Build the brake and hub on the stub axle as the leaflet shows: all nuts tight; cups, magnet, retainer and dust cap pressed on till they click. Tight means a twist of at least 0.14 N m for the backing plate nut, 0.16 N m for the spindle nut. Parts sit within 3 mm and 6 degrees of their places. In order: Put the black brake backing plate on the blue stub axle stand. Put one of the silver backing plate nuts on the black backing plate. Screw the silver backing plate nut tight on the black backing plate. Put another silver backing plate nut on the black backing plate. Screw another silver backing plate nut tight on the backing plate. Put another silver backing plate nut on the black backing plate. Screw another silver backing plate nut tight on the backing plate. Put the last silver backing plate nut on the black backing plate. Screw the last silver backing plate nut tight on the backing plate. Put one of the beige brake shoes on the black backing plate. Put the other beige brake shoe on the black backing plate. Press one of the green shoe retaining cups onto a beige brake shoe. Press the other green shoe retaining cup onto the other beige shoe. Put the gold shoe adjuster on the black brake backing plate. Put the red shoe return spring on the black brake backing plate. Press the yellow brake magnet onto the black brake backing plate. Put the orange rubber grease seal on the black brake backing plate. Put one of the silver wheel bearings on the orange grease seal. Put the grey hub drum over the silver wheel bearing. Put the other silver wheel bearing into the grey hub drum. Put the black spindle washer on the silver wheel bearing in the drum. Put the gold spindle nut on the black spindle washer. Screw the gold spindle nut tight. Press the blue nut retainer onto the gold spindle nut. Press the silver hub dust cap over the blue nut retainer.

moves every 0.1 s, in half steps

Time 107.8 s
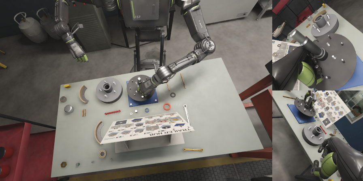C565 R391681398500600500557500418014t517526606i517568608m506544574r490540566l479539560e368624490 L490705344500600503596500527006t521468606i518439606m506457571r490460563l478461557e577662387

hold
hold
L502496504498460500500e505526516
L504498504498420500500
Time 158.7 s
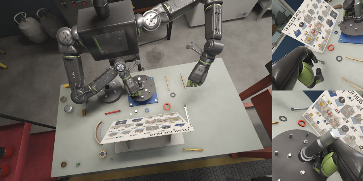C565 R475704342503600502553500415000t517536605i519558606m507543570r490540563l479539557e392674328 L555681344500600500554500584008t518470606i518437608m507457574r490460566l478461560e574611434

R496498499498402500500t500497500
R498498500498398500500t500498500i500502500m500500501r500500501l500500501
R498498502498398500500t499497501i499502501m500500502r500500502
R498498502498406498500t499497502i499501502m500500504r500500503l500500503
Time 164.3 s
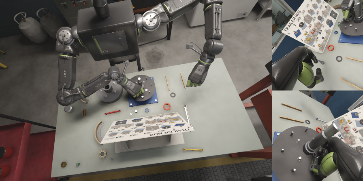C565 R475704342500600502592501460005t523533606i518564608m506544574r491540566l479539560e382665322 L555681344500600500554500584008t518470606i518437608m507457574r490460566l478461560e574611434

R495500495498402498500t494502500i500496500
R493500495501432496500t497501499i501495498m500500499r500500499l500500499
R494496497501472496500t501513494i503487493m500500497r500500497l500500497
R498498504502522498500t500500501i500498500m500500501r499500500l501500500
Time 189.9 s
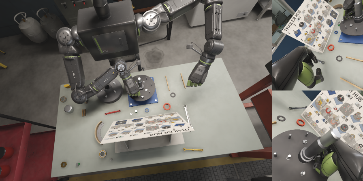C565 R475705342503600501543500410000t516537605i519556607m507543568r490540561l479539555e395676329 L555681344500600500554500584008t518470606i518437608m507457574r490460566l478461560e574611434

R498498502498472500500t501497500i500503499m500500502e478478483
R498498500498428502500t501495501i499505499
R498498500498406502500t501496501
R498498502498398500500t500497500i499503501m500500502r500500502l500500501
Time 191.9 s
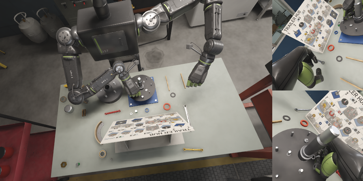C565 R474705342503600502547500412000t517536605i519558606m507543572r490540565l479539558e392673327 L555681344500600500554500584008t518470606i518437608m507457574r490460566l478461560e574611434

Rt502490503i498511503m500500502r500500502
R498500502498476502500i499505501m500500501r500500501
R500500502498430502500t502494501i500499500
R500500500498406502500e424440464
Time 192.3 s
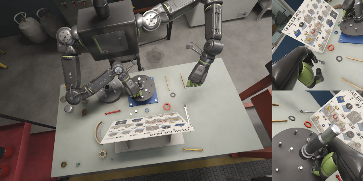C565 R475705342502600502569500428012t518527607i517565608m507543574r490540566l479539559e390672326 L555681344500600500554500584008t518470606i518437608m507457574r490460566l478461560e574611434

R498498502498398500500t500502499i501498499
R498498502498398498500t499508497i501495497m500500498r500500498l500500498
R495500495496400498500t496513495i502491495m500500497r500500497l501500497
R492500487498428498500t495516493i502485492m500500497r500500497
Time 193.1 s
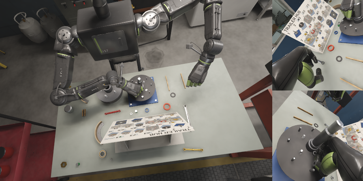C565 R474705342500600503595501467000t520543603i520553604m507543568r490540560l479540554e378659320 L555681344500600500554500584008t518470606i518437608m507457574r490460566l478461560e574611434

R499500494502604498500t499508496i501491497m500500497l500500498
R499500494500606500500t499505498i501494499m500500497r500501497l500501498
R497502496502604500500t498501500i500499501r500500498l500500499
R496502498500574500500t498499501i498502502m500500504r500500502l500500502
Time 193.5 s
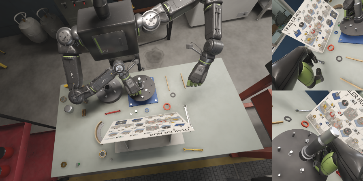C565 R475704342504600502548500412000t519541604i520552605m507543565r491540557l479540552e392674328 L555681344500600500554500584008t518470606i518437608m507457574r490460566l478461560e574611434

Rt498495502i498505502m500500506r500500507l500499506
R495504495498478502500t499489502i498512502m500500506
R495504495498432502500t499487503i498513501m499500505e437456470
R494504497498406502500t499487504i499508501r500500502l500500502
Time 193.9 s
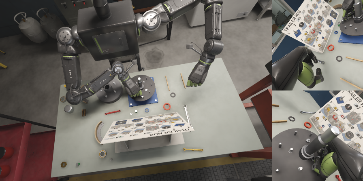C565 R475704341502600501569500428006t518533605i518564607m506543572r491540564l478539558e390672327 L555681344500600500554500584008t518470606i518437608m507457574r490460566l478461560e574611434

R496502501498398502500t498489503i499502500m500500503
R498500502498398500500t499494501i500499500
R494502497498400500500t494496501r499500501
R487502488501426494500t492499499i500499500
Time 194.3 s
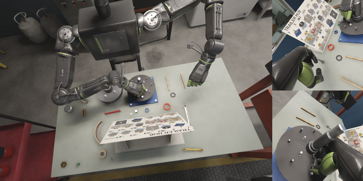C565 R476705342497600502599503490011t520528607i518564608m507543574r490540566l478539559e380658320 L556682344500600500554500584008t518470606i518437608m507457574r490460566l478461560e574611434

R485502492503464492500t491496501
Rt499502499
Rt500504499
Rt501504499
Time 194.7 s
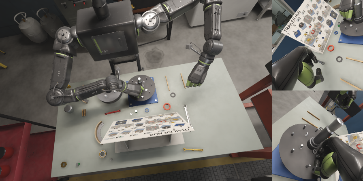C565 R474705341500600503600500498009t516529606i518564608m507543574r490540566l478539559e376655319 L555681343500600500554500584008t518470606i518437608m507457574r490460566l478461560e573611434

Rt501502500
R498498502500498500500
R496498501500492500500
R496498501500488500500t500504500i500495500
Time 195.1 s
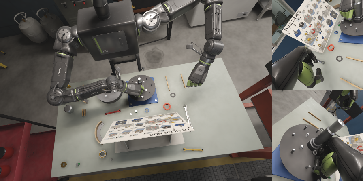C565 R475705342500600503600500502008t517530606i518564608m507543574r490540566l478539559e377654319 L555681344500600500554500584008t518470606i518437608m507457574r490460566l478461560e574611434

R498498502500490500500
Ri500495500
Rt500502500i500495500
Ri500495500
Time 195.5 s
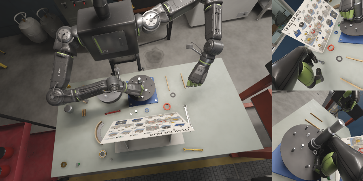C565 R475705342500600503600500506001t517535606i518557608m507543574r490540566l478539559e377653318 L555681344500600500554500584008t518470606i518437608m507457574r490460566l478461560e574611434

Rt500502500i500495500
Rt501497500i501495500
Rt501504497i501495497m500501499r500500499
Rt501511493i502490492m500500497r500500497l501500498
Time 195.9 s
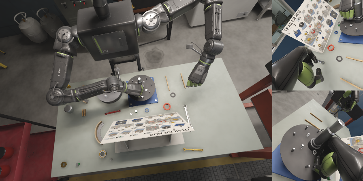C565 R475705342500600503600500505000t518535605i519554608m507544574r490540565l478539559e377653318 L555681344500600500554500584008t518470606i518437608m507457574r490460566l478461560e574611434

Rt502517490i503486488m500500497
Ri502485489m500500497r500500497l501501497
Rt501518489i502483487m500500497r500500497
Rt502519488i503482486m500500497l501500498
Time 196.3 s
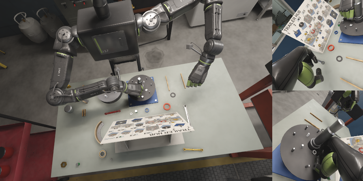C565 R475705342500600503600500505000t517536606i519554608m507543570r490540562l479540556e377653318 L555681344500600500554500584008t518470606i518437608m507457574r490460566l478461560e574611434

Rt502515491i503485489m500500497r500500497l500500498
R498498502500504500500t502510494i502489492m500500497l500500498
R498498502500520500500t502509495i502490493m500500497r500501497l500500498
R498498502500534500500m500500497r500501497l500501498e503520506
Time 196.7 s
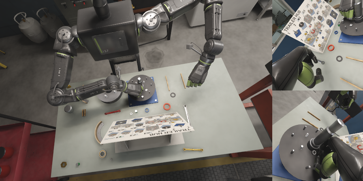C565 R475705342500600503600500496000t517536606i519554608m507544566r490540559l478540553e377654319 L555681344500600500554500584008t518470606i518437608m507457574r490460566l478461560e574611434

R498498502500538500500m500500497l500501498
R498496502500536500500m500501498r500501498l500501498
R498498500500530500500
R498498500500520500500m500501499r500502499l500501499
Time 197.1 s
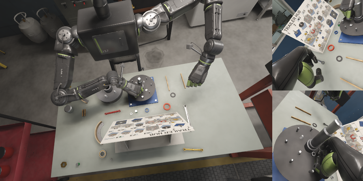C565 R475705342501600503596500472000t517536606i519554608m507544563r490542556l478541551e378660321 L555681344500600500554500584008t518470606i518437608m507457574r490460566l478461560e574611434

R496496499500510500500t502510495
Rt501507497i501493496r500501500
Rt500501499i500498499r500499500l500499500
R496494499t500498500i500501500m500500501
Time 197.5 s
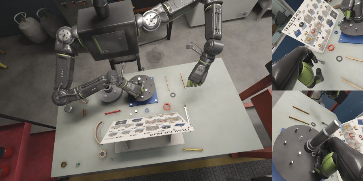C565 R475705342501600503595500469000t517536606i519554608m507545563r490542556l478542551e378661321 L555681344500600500554500584008t518470606i518437608m507457574r490460566l478461560e574611434

Rt500496501i500504500
R498496502500490500500t500493500i499509499m500499502r500499501l501500501
R499500504498460500500t500493500i499510499m500499505r500499502l501498503
R500500502498442500500t500498500i499506500m500499507r500499506l501498505
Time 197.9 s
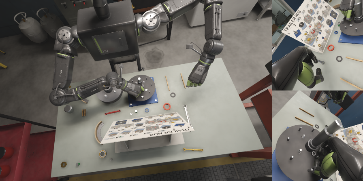C565 R475705342500600502599500487010t517528606i518564607m507544567r490541558l478540553e377658320 L555681344500600500554500584008t518470606i518437608m507457574r490460566l478461560e574611434

R498498500500462500500m500499507r500499504l500499503
R498498502500488498500m500500505l500500502
Rm500500503r500501504l501500502
Rr500500504l501500502
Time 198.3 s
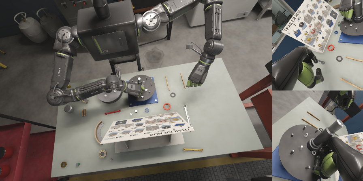C565 R475705342501600503600499498009t517529606i518565608m507543573r490540563l479539557e377654319 L555681344500600500554500584008t518470606i518437608m507457574r490460566l478461560e574611434

Rm499500501r500501503
Rr500500502l500500502
R496500499
R496500501l500500502
hold
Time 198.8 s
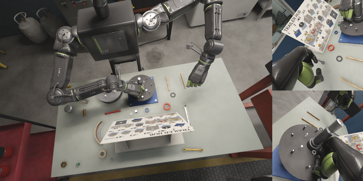C565 R474705342501600503600499498009t517530606i518565608m506543574r490540566l479539559e376654319 L555681344500600500554500584008t518470606i518437608m507457574r490460566l478461560e574611434

hold
R496498501502540502500i500499500
R496500501502582502500
R498498502502600500500e543570524
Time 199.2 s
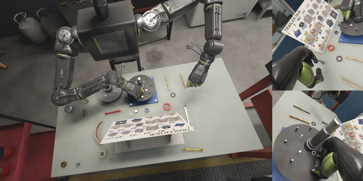C565 R474705341501600503592501461008t515530606i518564608m506543574r490540566l479539560e378661321 L555681344500600500554500584008t518470606i518437608m507457574r490460566l478461560e574611434

R498498502500594498500t501505500i501495500
R501496508500560498500
R500498514500524500500i500495500
R497498508498506500500t502495501i500495500
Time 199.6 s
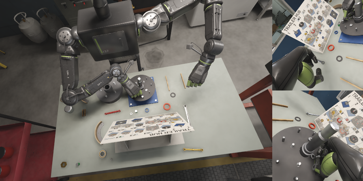C565 R474705342502600503572500431001t517535606i518559608m506543574r490540566l479539560e386669325 L555681344500600500554500584008t518470606i518437608m507457574r490460566l478461560e573611434

Ri500495500
Ri501495500
R498500500t500504498i501496497
Rt501514494i502488492m500501498r500500498l500500498
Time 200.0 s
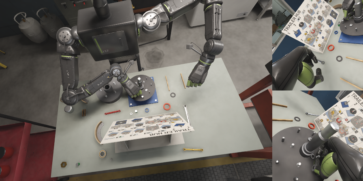C565 R474705341502600502572500430000t518534605i519555608m506543573r490540566l479539560e386669325 L555681344500600500554500584008t518470606i518437608m507457574r490460566l478461560e574611434

Rt502521488i504482486m501500497r500500497l501500497
Rt503519488i503481485m501500497
Rt503520487i501480484m500500497r500500497l501501497
Rt505520487i504479484m500500497r500500497
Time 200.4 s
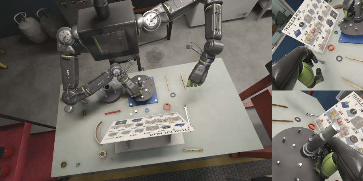C565 R475705342503600502572499431000t515537605i519555608m506544569r491540562l479540556e386670325 L556681344500600500554500584008t518470606i518437608m507457574r490460566l478461560e574611434

Rm500500497l500500498
Rt506520486i505478483m500500497r499500497l500500498
R494500499500504500500m500500497l500500498
R494500499500524502500
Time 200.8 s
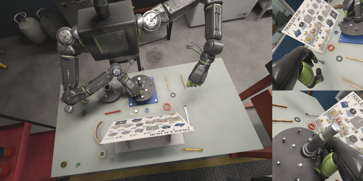C565 R475705342503600502570499429000t515537605i519555608m506544566r490540559l479540553e386670325 L555681344500600500554500584008t518470606i518437608m507457574r490460566l478461560e574611434

R492500499502544502500m500500497r500501498l500501498e543522514
R492500499502554500500e550526519
R492500499502556500500e552528521
R490500501500548500500m500502499r500501499l500501499
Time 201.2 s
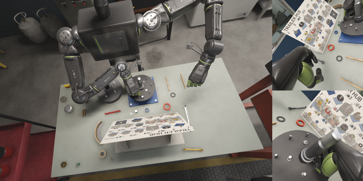C565 R475705342504600501539500408000t514538605i519553608m506544563r490541557l478541552e396675329 L556682344500600500554500584008t518470606i518437608m507457574r490460566l478461560e574611434

R490500501500534502500
R490500501500518502500
Rt507514492i502491491m500500502r500500501l500500501
Rt503504499i500500499m500499503r500499502
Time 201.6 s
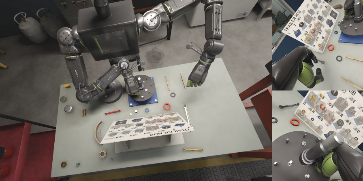C565 R475705342503600501529500404000t514540604i520548605m506545563r490542557l478542552e400678331 L555681344500600500554500584008t518470606i518437608m507457574r490460566l478461560e574611434

R490496497t501497502i499507502
Rt501494502i499509502l500499501
R491496495500496500500t501492503i499510502r500500501
R491498495500466500500t503487502i498515502m500500502r500500502l501499503
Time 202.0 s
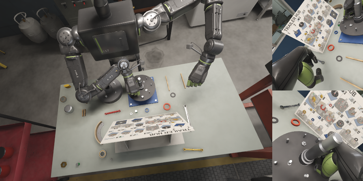C565 R475704342503600501533500406001t513535605i519556606m506544565r490541559l478541553e400677331 L555681344500600500554500584008t518470606i518437608m507457574r490460566l478461560e574611434

R490500497498434500500t504488502i497514502m500500506r500498503l500500503e435462469
R496498499498418498500t504493501i498508501m500499507r500498503l500500503e424450466
R500498500498414500500t502501500i499500500r500499503l501499504
R502498500498414500500t500504500i500497500m500500503
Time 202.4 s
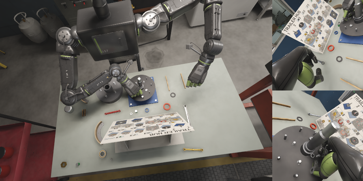C565 R474705342501600502580500441013t520526607i517566608m506543573r490539563l479540558e385668324 L555681344500600500554500584008t518470606i518437608m507457574r490460566l478461560e574611434

R500498500498414498500t498505499r500500502l501499503
R497500494500414498500i500499500
R494502485500420498500t493504499m500500501r500501501
R494502483498448498500t487501500r500501501
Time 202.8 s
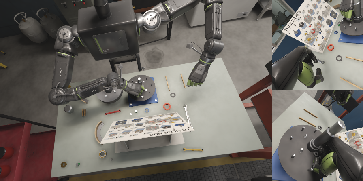C565 R475705342499600503600501494006t519532606i517565608m506544574r490539565l479539560e378656319 L556681344500600500554500584008t518470606i518437608m507457574r490460566l478461560e574611434

R495498495501478496500t494497501
Rt500498501r500501501
hold
hold
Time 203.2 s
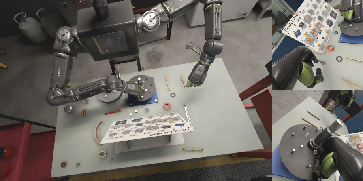C565 R474705342500600503600500498009t517530607i517565608m506544574r490540566l479539560e377654318 L555681344500600500554500584008t518470606i518437608m507457574r490460566l478461560e574611434

hold
hold
R498498498
R500498500
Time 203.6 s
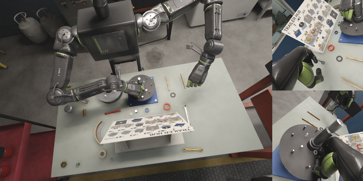C565 R474705341500600503600500498009t517530607i517565608m506544574r490540566l479539560e377654319 L555681344500600500554500584008t518470606i518437608m507457574r490460566l478461560e574611434

hold
hold
hold
R496500501500540500500i500499500
R496500501500582500500
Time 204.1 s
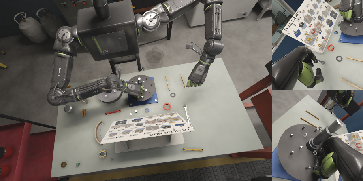C565 R475705341500600503599501487009t517530607i517565608m506544574r490540566l479539560e377656319 L555681344500600500554500584008t518470606i518437608m507457574r490460566l478461560e574611434

R498498504502600498500e543570526
R498498502502596498500t501505500i501495500
R499498508500560498500
R499498510498524500500t503498501i501495500
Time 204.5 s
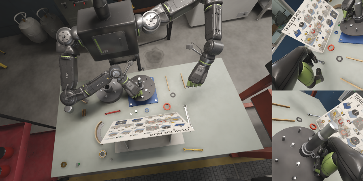C565 R475705341503600503574500432002t517534606i518560608m506544574r490540566l479539560e385668324 L555681343500600500554500584008t518470606i518437608m507457574r490460566l478461560e574611434

Rt500496500i500495500
Rt500496500i500495500
Ri501495500
R498498500i501495500
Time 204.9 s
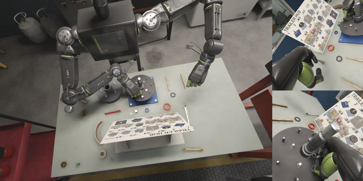C565 R475705342503600502572500430004t518530607i519555608m506544574r490540566l479539560e386669325 L555681344500600500554500584008t518470606i518437608m507457574r490460566l478461560e574611434

Rt501509496i502492495m500500499r500500499l500500499
Rt502518491i503485489m500500497r500500497l500500497
Rt503523486i504481482
Rt502518489i503482484m500500497r500500497l501500497
